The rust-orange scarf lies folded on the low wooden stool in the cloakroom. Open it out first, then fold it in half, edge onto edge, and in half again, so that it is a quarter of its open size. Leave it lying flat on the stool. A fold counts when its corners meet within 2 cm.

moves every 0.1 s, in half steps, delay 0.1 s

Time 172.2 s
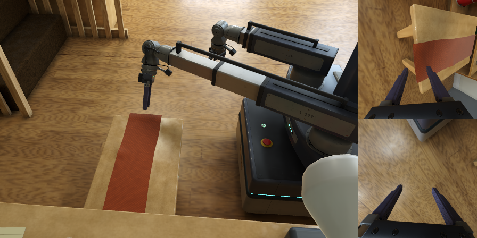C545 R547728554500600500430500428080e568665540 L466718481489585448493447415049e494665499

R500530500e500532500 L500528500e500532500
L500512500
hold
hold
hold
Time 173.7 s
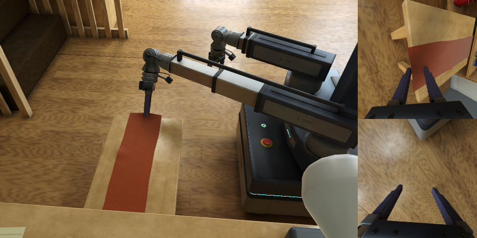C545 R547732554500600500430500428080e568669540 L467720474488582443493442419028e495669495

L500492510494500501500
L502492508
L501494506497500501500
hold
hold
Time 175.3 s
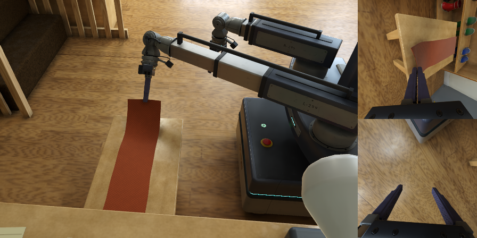C545 R546713554500600500430499428080e568651540 L467700476488578439494438422002e496651500

R501456498e500458500 L499462497e497458493
hold
hold
hold
hold
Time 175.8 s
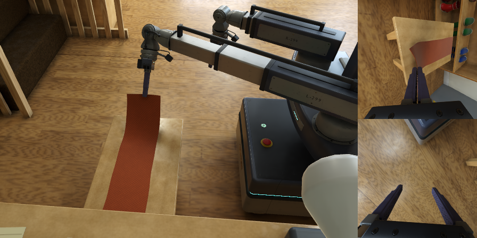C545 R547708554500600500430500428080e568645540 L467695476488579440493439421002e496645499

hold
L504498544
L508500581503500499500
L506510579510500500500
L504524547521500497500
L501534516531500497500
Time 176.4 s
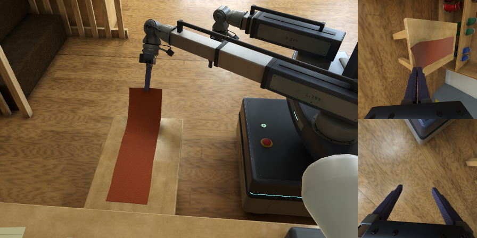C545 R547708554500600500430500428080e568645540 L468697489488582444493443418002e496645509

L501536498537500496500
L501534488541500497500
L499530487541500497500
L497524483540500498500
L498518482538500497500
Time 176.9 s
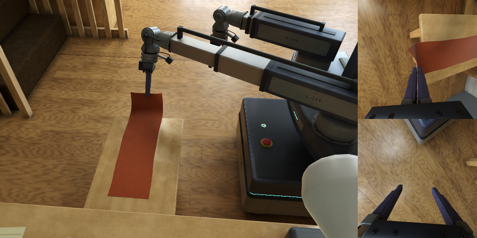C545 R547708554500600500430500428080e568645540 L468706488491596473492472404002e495645490

L499512477539500495500
L498506474539500495500
L497500469541500497500
L496494466540500498500
L498488460538500497500
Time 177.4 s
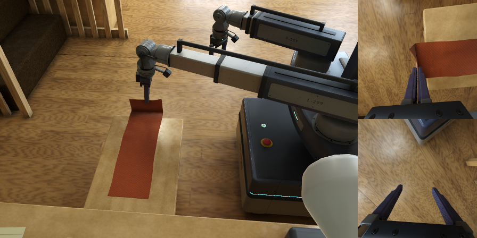C545 R547708554500600500430500428080e568645540 L467708482494600504492503400002e495645470

L497482454538500497500
L495476441539500495500
L494470428538500497500
L493468415536500498500
L494470409531500497500
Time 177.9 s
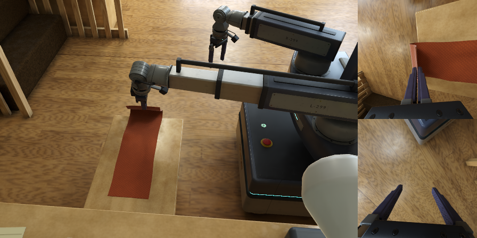C545 R547708554500600500430500428080e568645540 L466703466496591541492540409002e493645433

L492472402524500497500
L492478402518500498500
L490482401514500497500
L491484399511500498500
L491486397510500500500
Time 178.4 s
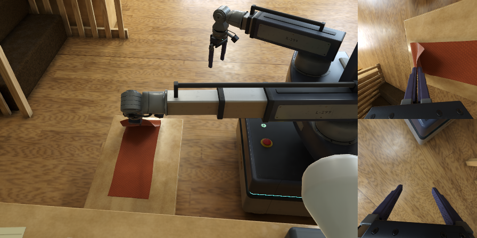C545 R547708554500600500430500428080e568645540 L464697441498582557493557418002e490645404

L492488398507500500500
L492492398
L491494397503500499500
L492496395
L492496398
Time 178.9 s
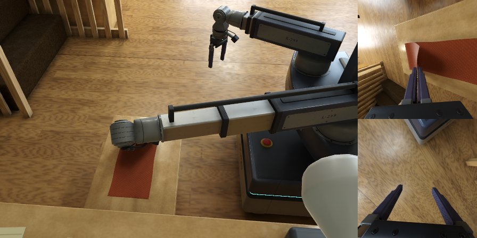C545 R547708554500600500430500428080e568645540 L462695417498579561494561421002e488645384

L492496412500500500500
L494496431
L496498453
L498498472
L499498487
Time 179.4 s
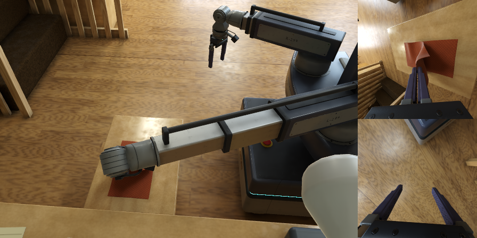C545 R547708554500600500430500428080e568645540 L460695396498579562493562421002e486645365

hold
L500498500
hold
hold
hold
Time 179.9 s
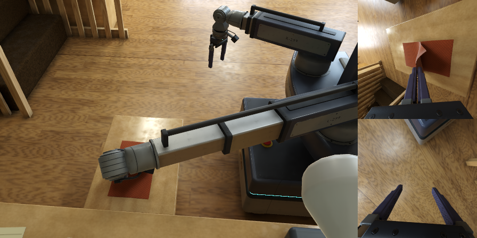C545 R547708553500600500430500428080e568645540 L460695395498579561494561421002e486645364

hold
L501496503
L501496503501500498500
hold
hold
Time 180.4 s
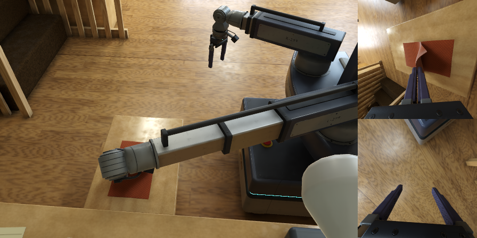C545 R547708554500600500430500428080e568645540 L460695395498579562494562421002e485645365

hold
L500498500
R500508500e500510500 L500508500e500510500
R500524500e500526500 L500524500e500526500
R500542500e500540500 L500540500e502540501
R500552500e500546500 L500552500e501546503
R500558500e500548500 L500556500e501548506
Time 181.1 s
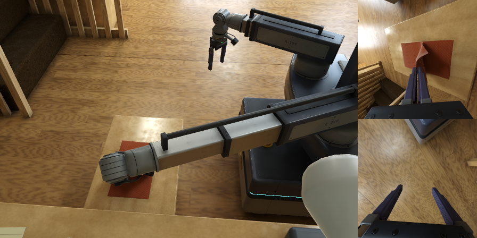C545 R547713554500600500430500428080e568650540 L460699395498579562494561421002e485650365

R500558500e500546500 L500556500502500501500e501546506
R500552500e500546500 L500548500e501546498
R500538500e500540500 L500532500e500540493
hold
hold
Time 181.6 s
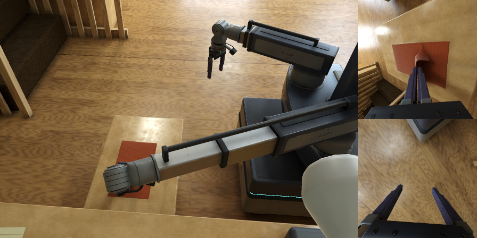C545 R547725554500600500430500428080e568662540 L460712395498579561494561421002e485662365

hold
hold
hold
R500500500 L502504482496500499500
L504510466492500502500
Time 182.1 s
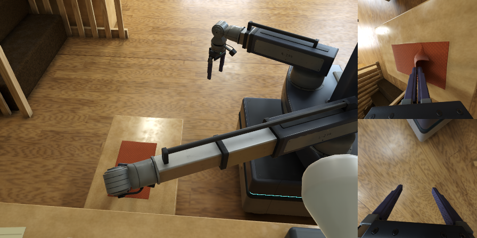C545 R547725554500600500430500428080e568663540 L460712394498579561494561421002e485663364

L504514459487500501500
L503518461484500501500
L501520467482500502500
L500520476482500502512
L499512487487500501500
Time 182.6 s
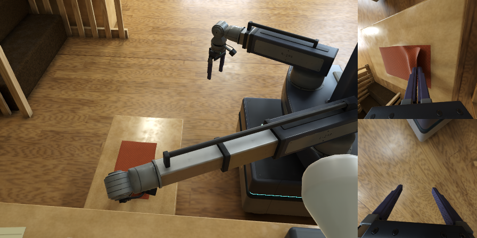C545 R547725553500600500430500428080e568663540 L461717385497587550493549413002e486663362

L499502494496500499520
L499496497503500499500
L499494494
L499494487503500499500
L499494480503500499500
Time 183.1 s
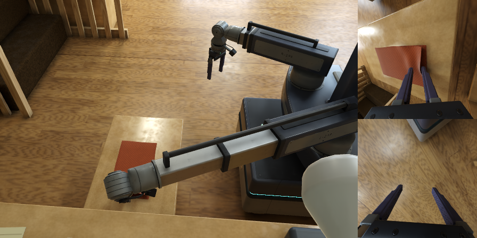C545 R547725553500600500430500428080e568663540 L461717383497587550493549413022e486663361

L499494480503500499500
L499496484
L498496492502500501500
hold
hold
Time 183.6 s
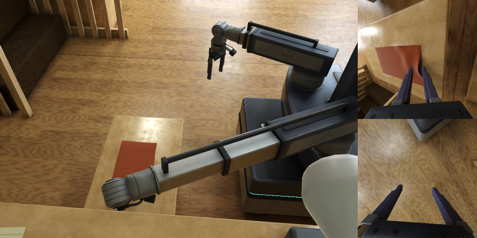C545 R547725553500600500430500428080e568663540 L460717379497586551493551414022e486663357

hold
R500494500 L500494500
R500482500e500484500 L500482500e499484502
R500468500e500470500 L500468500e499470502
R500464500e500466500 L500464500e499466502
R500472500e500474500 L500472500e499474502
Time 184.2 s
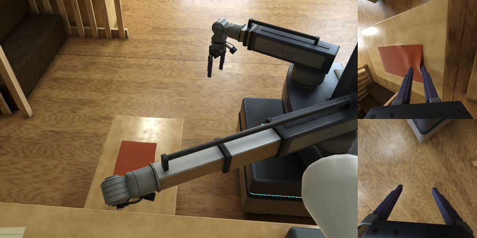C545 R547721553500600500430500428080e568660540 L460713379497586551493551414022e486660357

hold
hold
hold
L502506528493500500513
L507514558484500501521
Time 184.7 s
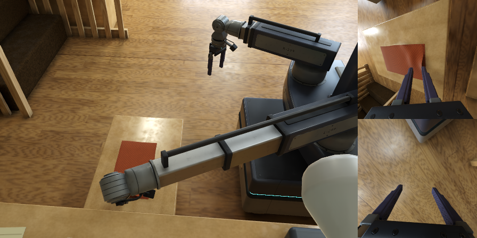C545 R546719553500600500430500428080e568656540 L460711381497587550493550413022e486656359

L508518581480500501500
L507518585477500501525
L507518589478502500500
L507516592478502497522
L506514591478502497500
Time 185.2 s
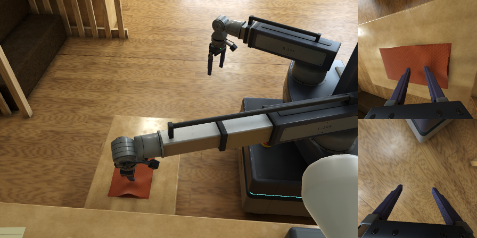C545 R546719553500600500430500428080e568656540 L462716403498595532492532406046e488656388

L505514588475502498500
L505512578472500498500
L505510567470500499500
L503506546472500498500
L502502528478500500500
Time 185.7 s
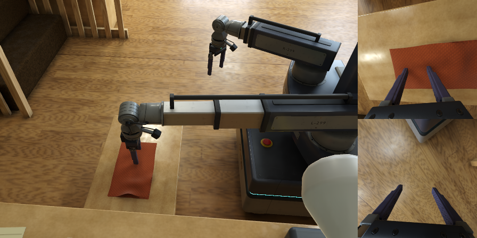C545 R546719553500600500430500428080e568656540 L463719421500599510492510401050e488656412

L500500514486500500500
L501500506490500500500
hold
hold
hold
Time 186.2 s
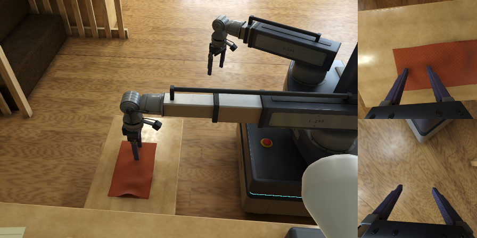C545 R547719554500600500430500428080e568656540 L463719424500600500492500400050e488656422

R500500500
L500500500
R500502500 L500502500
R500504500 L500504500
R500508500 L500508500
R500508500 L500508500
R500506500 L500506500
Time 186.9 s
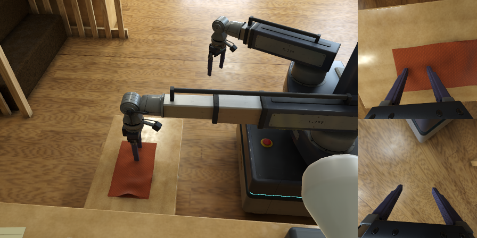C545 R546720554500600500430500428080e568658540 L463720424500600500492500400050e488658422

R500504500 L500504500
R500504500 L500504500
R500498500 L500498500
hold
hold
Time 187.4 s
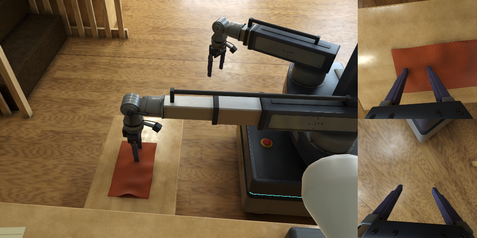C545 R547722554499600500430499428080e568659540 L463721424500600500492500400050e488659422

hold
hold
L503498538
L506498577
L508498598
L508498598
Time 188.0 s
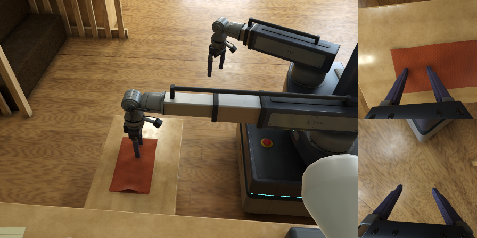C545 R546721554500600500430500428080e568659540 L464721431500600500492500400050e489659428

L509498601500502500500
L509498601
L509498601
L508498591
L505498559
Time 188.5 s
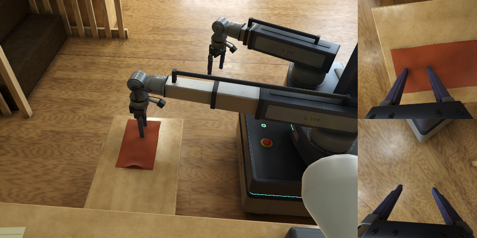C545 R546721554500600500430500428080e568659540 L466721458500600499491499400050e490659453

L502498526
hold
hold
hold
L501498503503500517500
L501494503503500531500
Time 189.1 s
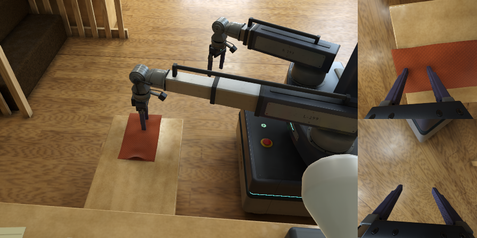C545 R546721554500600500430500428080e568659540 L466721463499600500491500400050e493659455

L502490508494502537500
L501486516483502532500
L502484526474500521500
L502484533467500509500
L503486538463498497500
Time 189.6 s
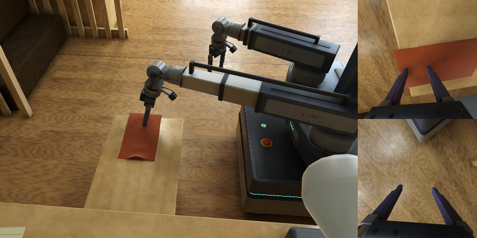C545 R546721554500600500430500428080e568659540 L467719467475596487491485402050e506659468

L502486543463494487500
L501482542465492484500
L501478537467492485500
L502476528470492487500
L503478521476494489500
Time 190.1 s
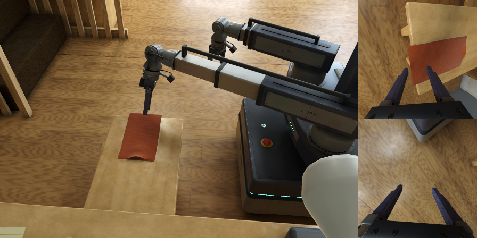C545 R546721554500600500430500428080e568659540 L467715477486589457493456410050e497659493

L503484514484496492500
L500490507491498496500
L501494503
hold
hold
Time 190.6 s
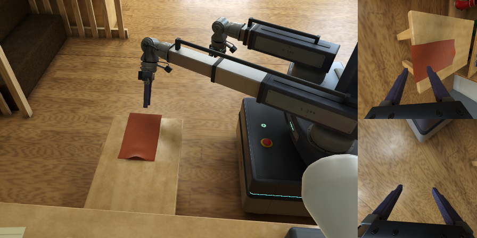C545 R546721554500600500430500428080e568659540 L467712480492585448493447415050e494659499

L500498500
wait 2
R500502500 L500502500
R500516500e500518500 L500516500e497518501
R500532500e500534500 L500532500e497534501
R500544500e500544500 L500544500e498544499
R500542500e500546500 L501542498e497546501
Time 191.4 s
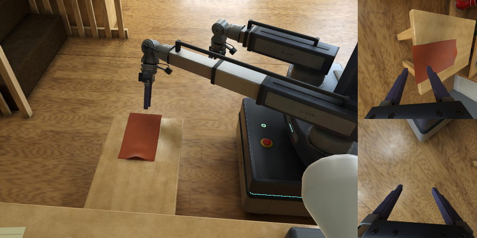C545 R546726554500600500430500428080e568664540 L468716480492585448493447415050e494664499

R501532498e500534500 L501530498e497534501
L500512500
hold
L500496500
hold
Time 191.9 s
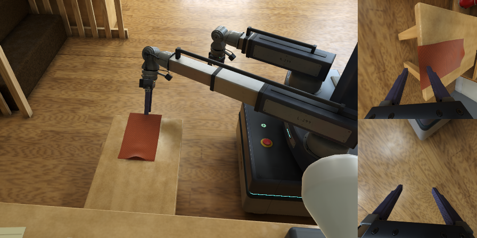C545 R547731554500600500430500428080e568669540 L468722480492585448493447415050e494669499

hold
L497498483
L496498466
L495498458
L495498461498498499487
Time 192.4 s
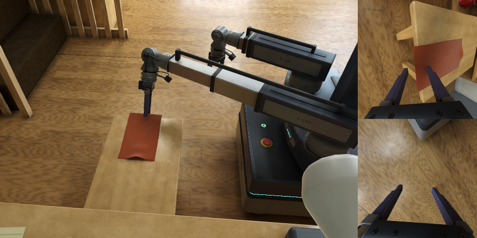C545 R547731554500600500430500428080e568669540 L467722476492585448493447415050e494669496

L497494479496498499500
L498492499494500501475
L500490510494500501500
L500490510493500500469
L500490510493500500500
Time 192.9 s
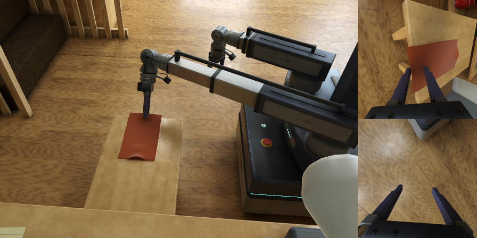C545 R547731554500600500430500428080e568669540 L467720473492582444493443418026e493669495

L500492510494500501474
L502492508494500501500
L502492508494500501500
hold
hold
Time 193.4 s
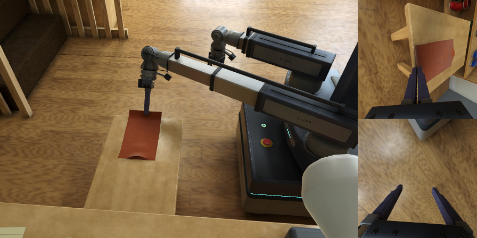C545 R547731554500600500430500428080e568669540 L467719476492580440494440420002e493669499

L500498500
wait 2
R500494500 L500494500
R500480500e500484500 L500480500e502484501
R500466500e500468500 L500466500e502468501
R500458500e500460500 L500458500e502460501
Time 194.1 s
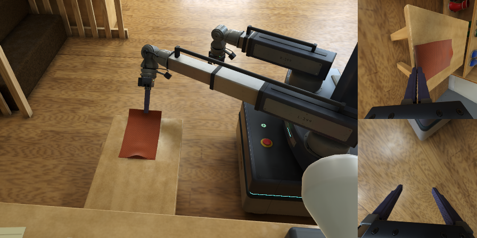C545 R547728554500600500430500428080e568665540 L467715476492580440494440421002e493665500

R500464500e500468500 L500466500e500468500
L500480500
hold
hold
hold
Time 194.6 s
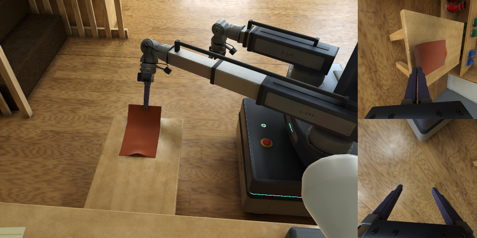C545 R547724554500600500430500428080e568661540 L467711476492580440494440421002e493661500

hold
L502516508516500499500
L502534518531500497500
L502540518538500497500
L501536516538500497500
L502530511538500497500
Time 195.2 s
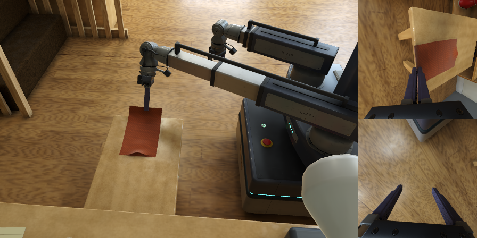C545 R546724554500600500430500428080e568661540 L467718479493590457493456410002e493661492

L500524507538500497500
L501520503541500497500
L501514503539500495500
L501510503538500497500
L501504503538500497500
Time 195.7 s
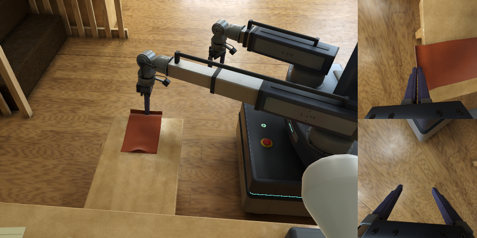C545 R547724554500600500430500428080e568661540 L467723480496599486492486401002e493661478

L501498498538500497500
L499492497538500497500
L501486496538500497500
L499480494538500497500
L500474493538500497500
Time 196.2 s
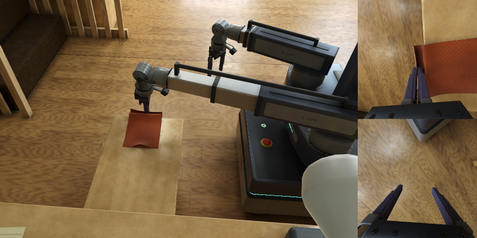C545 R547724554500600500430500428080e568661540 L467722480498597523492523403002e492661456

L498470492538500497500
L500464486538500497500
L499460480538502497500
L498454472538502497500
L498452464537500496500
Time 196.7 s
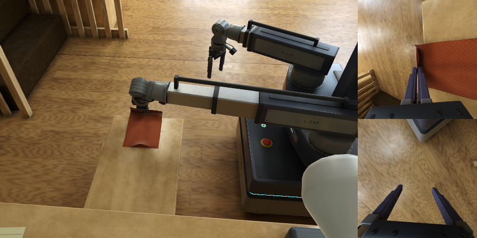C545 R546724554500600500430500428080e568661540 L467714477501584554493554416002e491661436

L497452452534500496500
L495458441528500498500
L494472431517500497500
L493488425506500499500
L493508422494500501500
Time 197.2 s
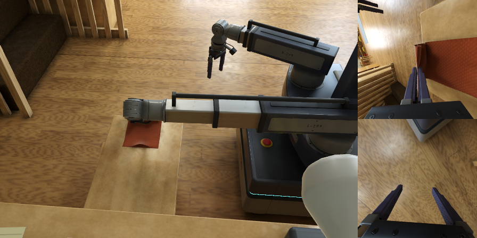C545 R547724554500600500430500428080e568661540 L466705462502569572495572431002e489661415

L494522423484500501500
L495530436479500503500
L496528453477500501500
L498522472483500500500
L499512484490500500500
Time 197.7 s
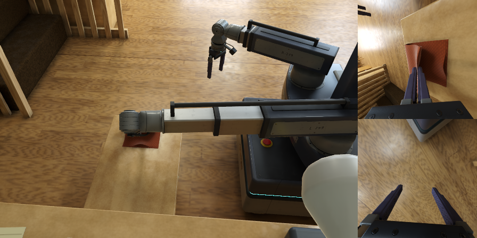C545 R547724554500600500430500428080e568661540 L464711446501579562494562422002e489661409

L499506494494500501500
hold
hold
hold
L502502489497500501500
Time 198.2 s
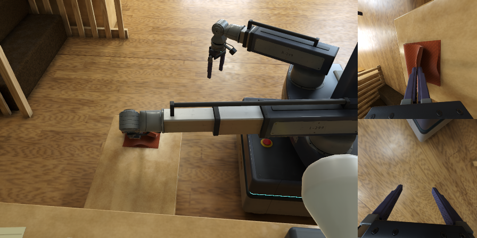C545 R546724554500600500430500428080e568661540 L464712445501581559493559419002e489661409

L506506477493500500500
L506508470490500500500
L506510470490500500500
L504512473487500501500
L504514476484500501500
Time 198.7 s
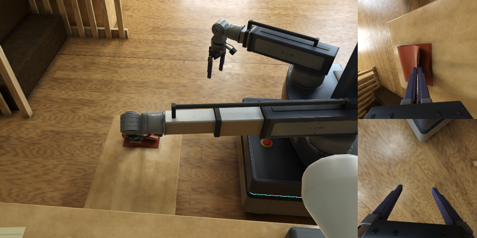C545 R547724554500600500430500428080e568661540 L465715438501585553493553415002e490661407

L502516482482500502500
L501514488483500503512
L499508494490500500500
L499500497497500501520
L499496497501500498500
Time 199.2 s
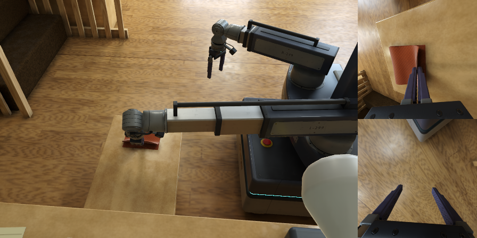C545 R546724554500600500430500428080e568661540 L466717436500590544493544411002e491661409

L500494493503500499500
L499494487503500499500
L499494480503500499500
L499496480503500499500
L499496484
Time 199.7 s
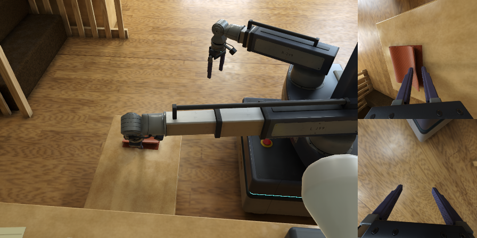C545 R546724554500600500430500428080e568661540 L465717432500588547493547412022e490661405

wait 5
L501498498
hold
hold
hold
R500492500 L500492500
R500480500e500482500 L500478500e498482499
